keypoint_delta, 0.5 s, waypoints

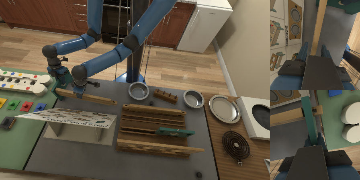R -447 734 481, -5 97 -25, -99 -1 15, 20. L -283 698 381, -25 97 4, 15 0 99, 46. Base. Camera 833, 7 86 51, 100 -8 0

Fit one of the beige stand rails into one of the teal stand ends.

R499500500483500503522501497 L588462481501500507500502497 B500500500
